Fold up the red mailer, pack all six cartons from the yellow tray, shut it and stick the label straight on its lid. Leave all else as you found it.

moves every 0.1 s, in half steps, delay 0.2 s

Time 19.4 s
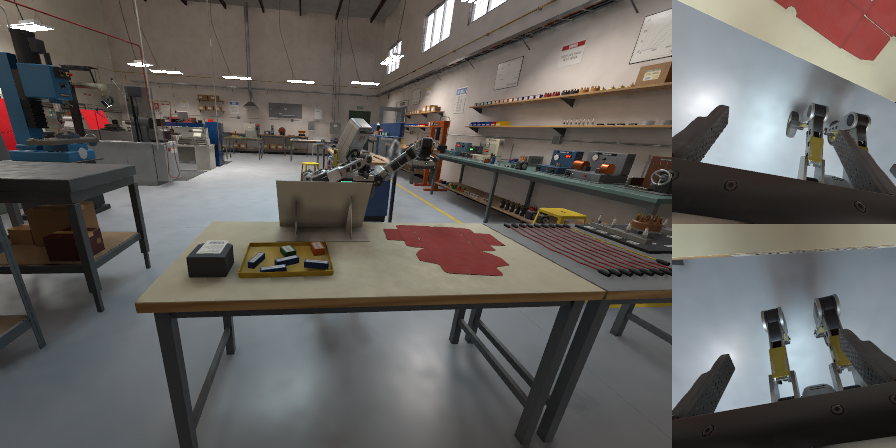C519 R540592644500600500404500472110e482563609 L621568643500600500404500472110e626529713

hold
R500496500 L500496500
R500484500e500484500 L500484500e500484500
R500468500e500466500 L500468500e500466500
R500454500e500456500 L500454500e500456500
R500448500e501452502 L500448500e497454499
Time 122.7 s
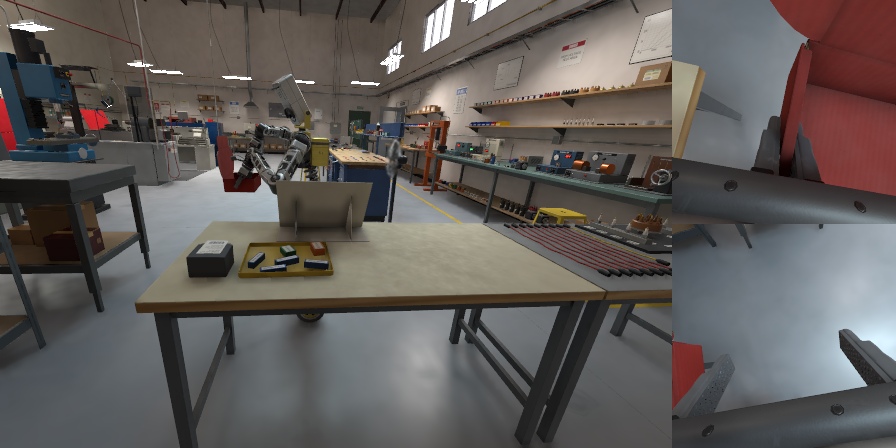C519 R335553750450586494489500599110e388513821 L349584641449586494490500599009e418567592

B562500500
B559500500
B556500500
B553500500
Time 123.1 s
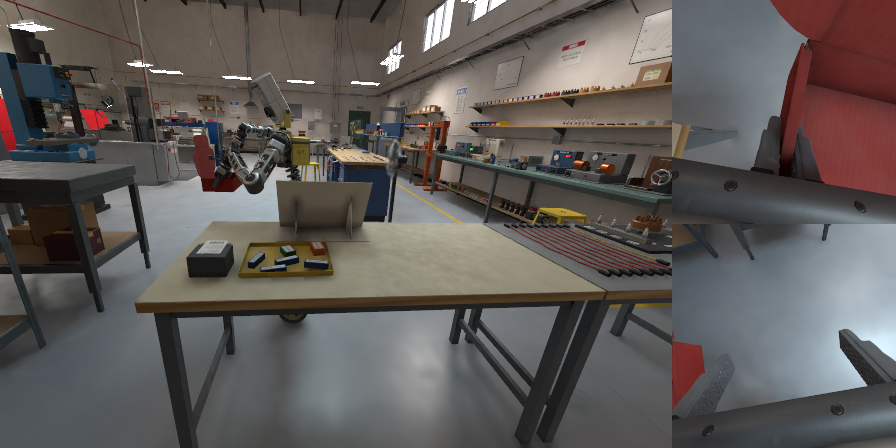C519 R311553748450586494489500599110e360513818 L324584638449586494490500599009e391567590

B550500500
B547500500
B544500500
B540500499
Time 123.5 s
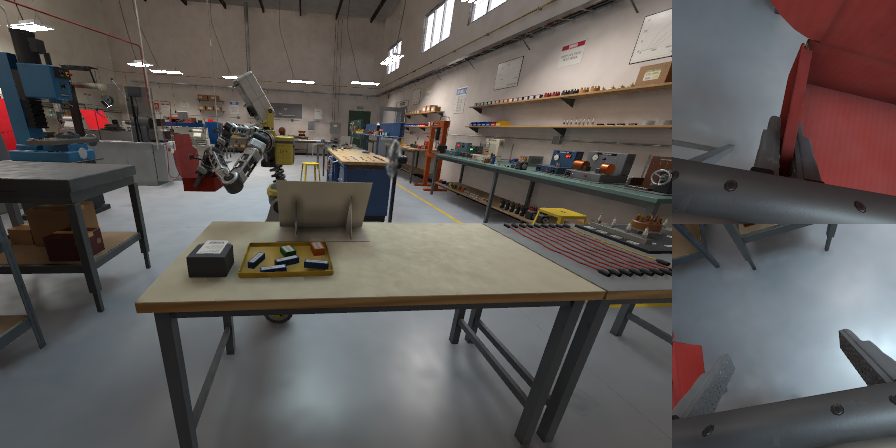C519 R288553746450586494489500599110e338513816 L301584636449586494490500599009e368567587

B536500499
B531500500
B527500501
B523500500
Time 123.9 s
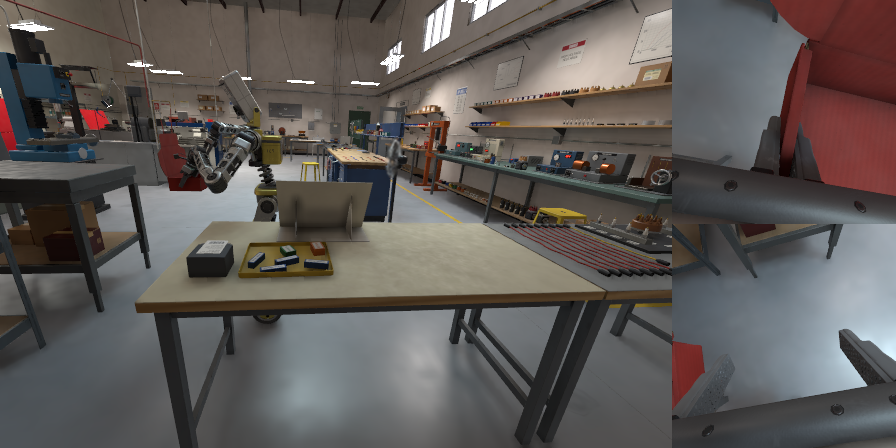C519 R269553744450586494490500599110e322513814 L283584634449586494490500599009e352567586

B519500500
B515500500
B510500500
B506500500
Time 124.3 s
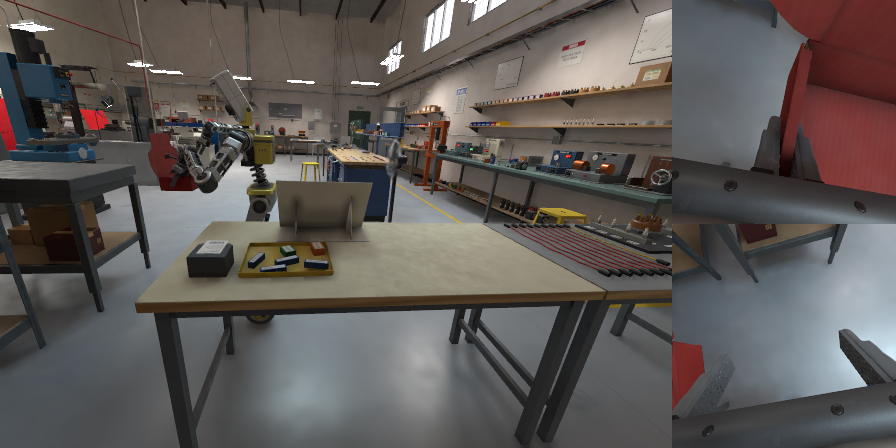C519 R260553743450586494489500599110e313513813 L274584633449586494490500599009e343567585

hold
hold
hold
hold
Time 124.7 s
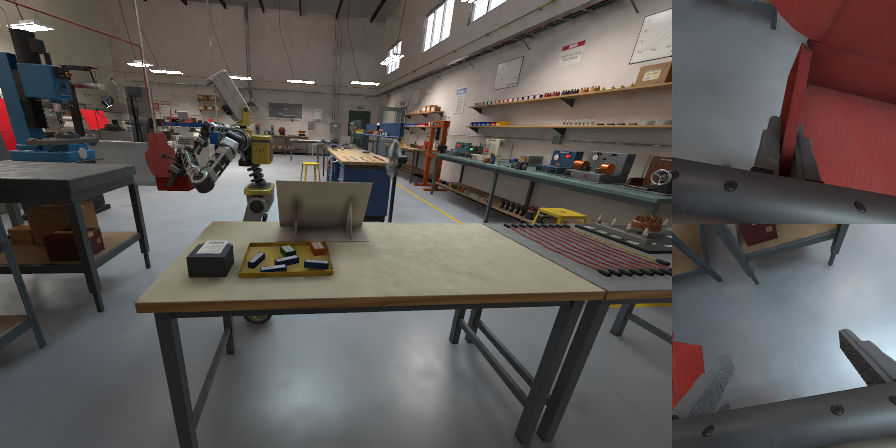C519 R259553743450586494489500599110e312513813 L272584633449586494490500599009e342567585

hold
B503500500
B512500500
B527500500
B542500500
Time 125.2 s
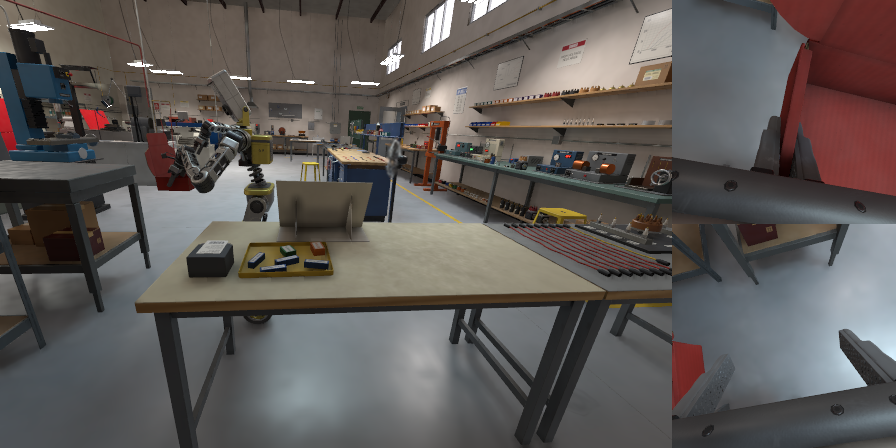C519 R258553743450586494489500599110e310513813 L272584633449586494490500599009e340567584

B552500501
B555500501
B553500500
B545500500
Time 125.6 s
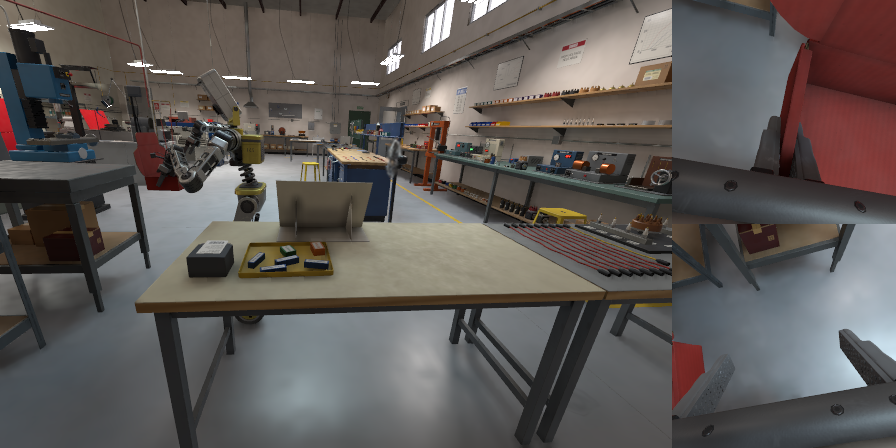C519 R239553740450586494489500599110e288513810 L253584630449586494489500599009e319567582

B533500500
B517500500
B505500502
B503500506
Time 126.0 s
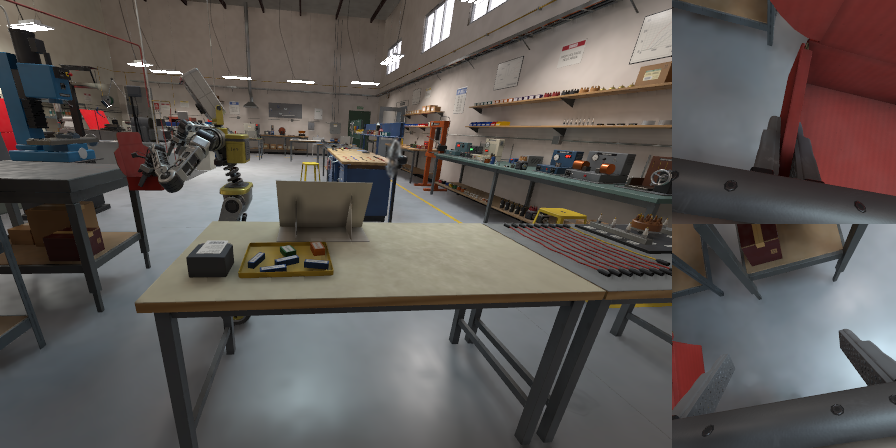C519 R220553738450587494489500599110e273513809 L234585629449586494489500599009e304567581

B507500513
B513500519
B518501526
R499500498 B523501532
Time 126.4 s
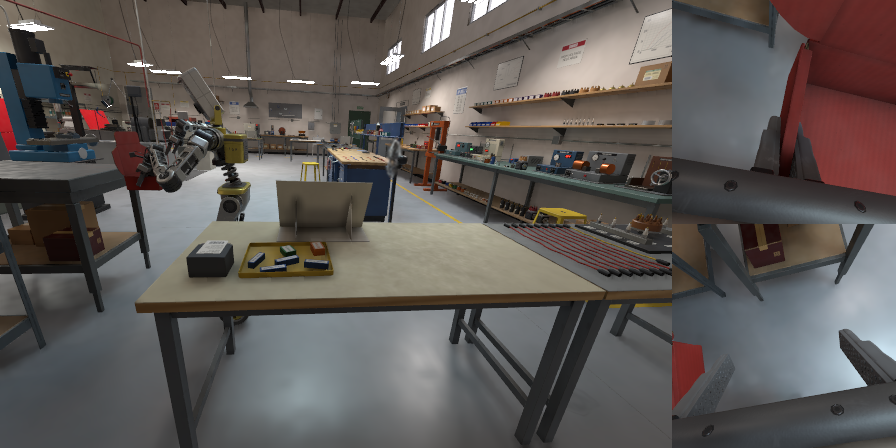C519 R217553735450586493487500599110e266513806 L234584626449586493487500599009e305567579

L501500497 B527501538
B530501544
B534501550
B537502555
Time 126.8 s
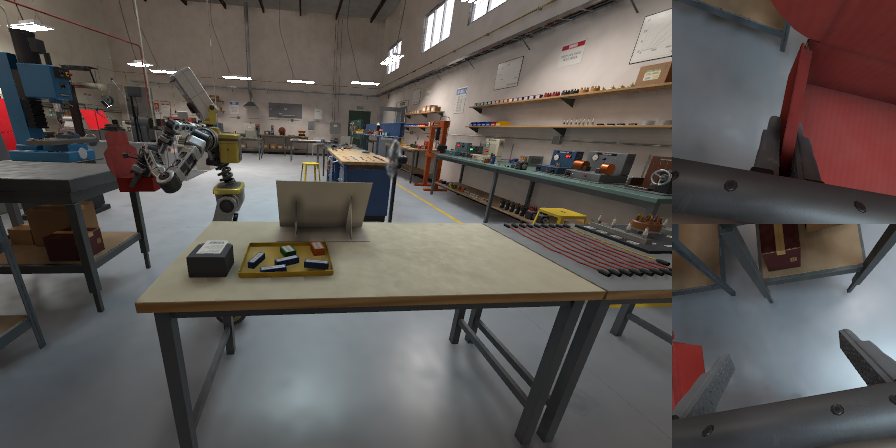C519 R201553719451586487474500597110e242513796 L231584612450586487475500597009e307567575

B540502559
R501500497 B543502564
B546503568
B549504571
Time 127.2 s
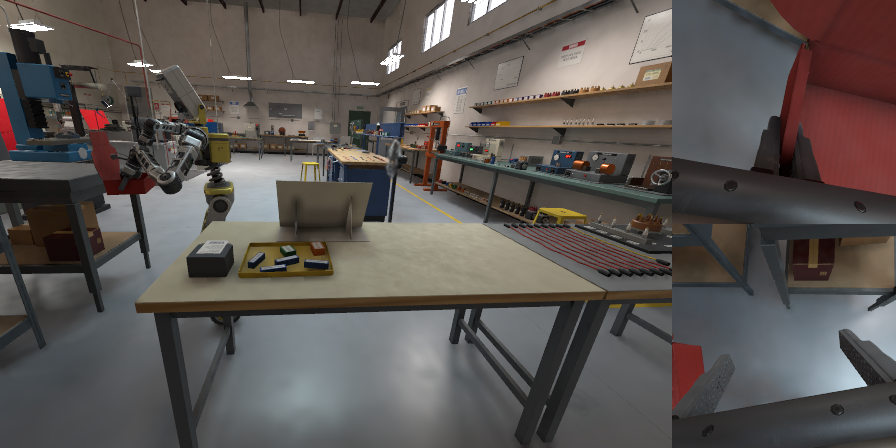C519 R183553695454586479460500592110e207512775 L230584595453586479460500592009e311567569

B551504574
L502500499 B552503578
B554504580
B555504581
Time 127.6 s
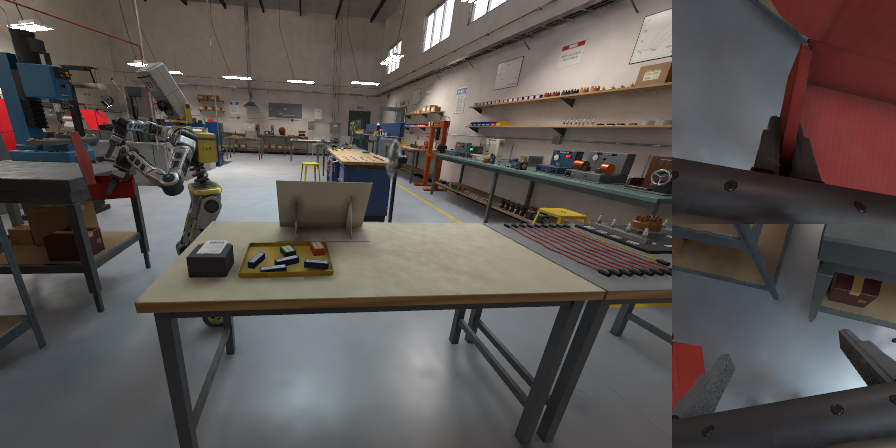C519 R165553657460586470440500580110e170512739 L233584570459586469440500580009e318567563

R501500497 B556504582
B556504583
B556505583
B556505582
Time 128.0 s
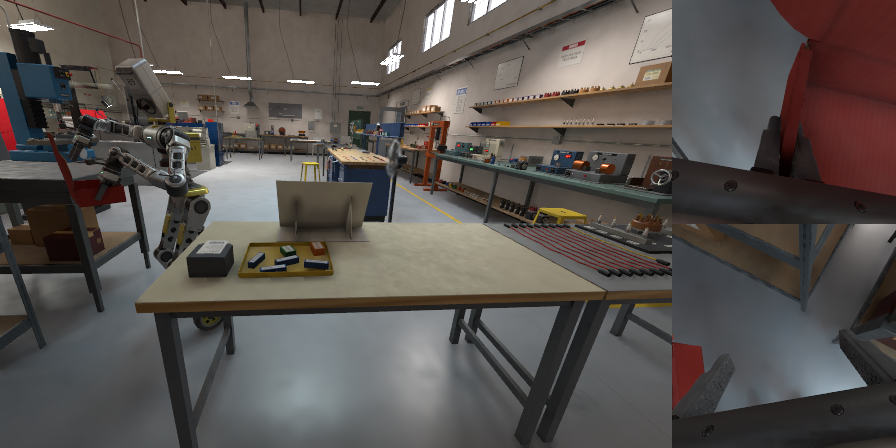C519 R155553611469586461422500563110e139512691 L243584543468586460422500563009e327567558

B555504581
B554504580
B552504578
B551503575
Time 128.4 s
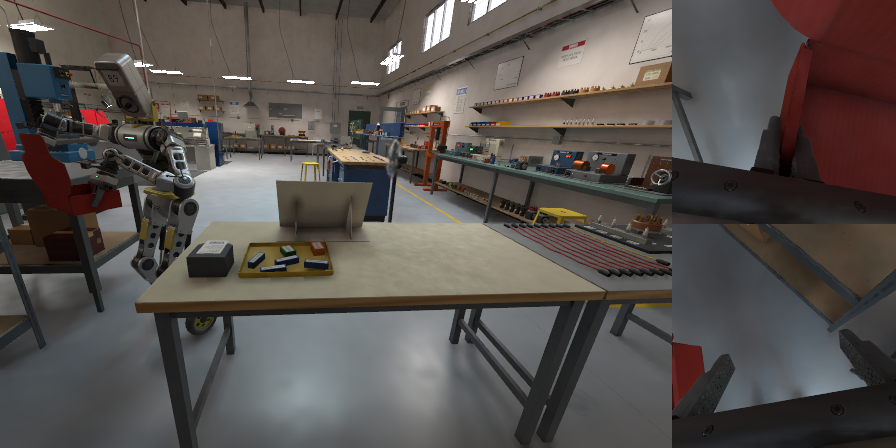C519 R157553563480586454409500541110e122512637 L259584520479586453409500541009e337567556

B549503572
B546503569
L500500500 B543503565
B541502560
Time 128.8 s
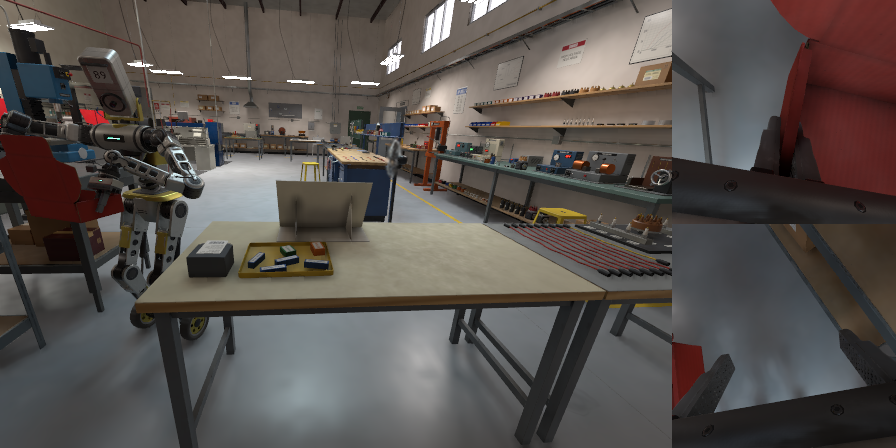C519 R169553522491587451402500519110e118512587 L279584503490586450402500519009e346567556

B538502555
R498500501 B534501550
B530501545
L498498501 B526501539
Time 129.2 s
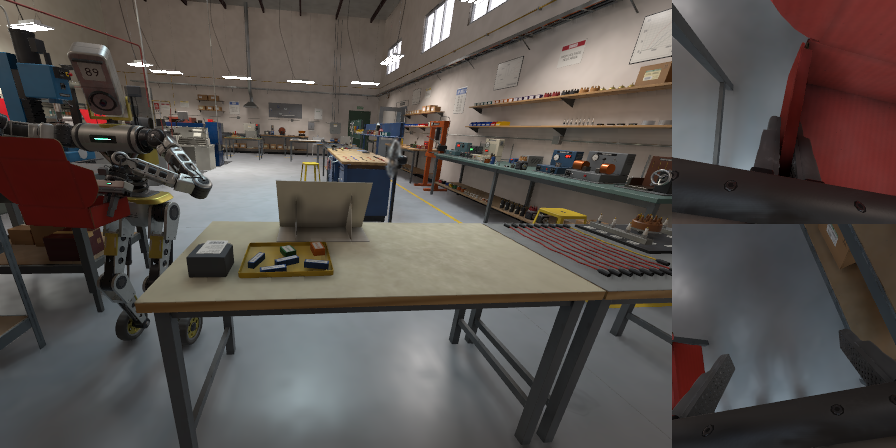C519 R186553492500587450400500501110e123512548 L296584493500586449400500501009e353567557

B522501533
B518500527
B514500520
R498500501 B510500513
